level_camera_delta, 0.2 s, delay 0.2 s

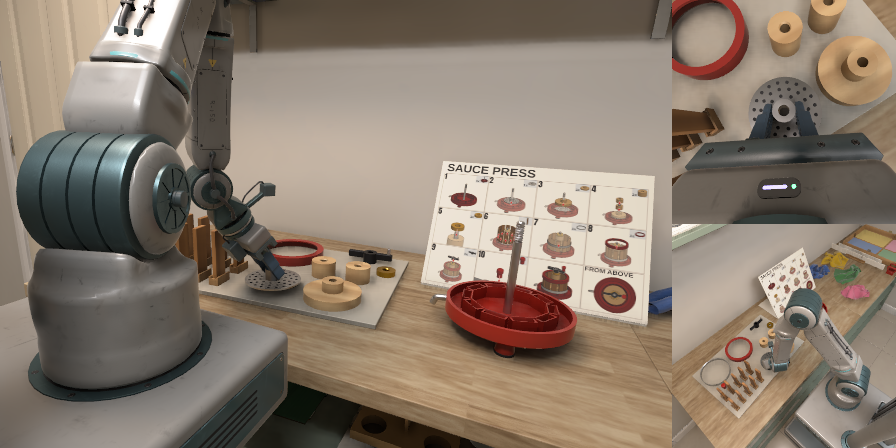R -119 293 765, 43 81 40, 68 0 -73, 32. Base. Camera 344, 1 24 97, 100 -4 0

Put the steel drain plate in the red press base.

R562439497501520500468 B500500500
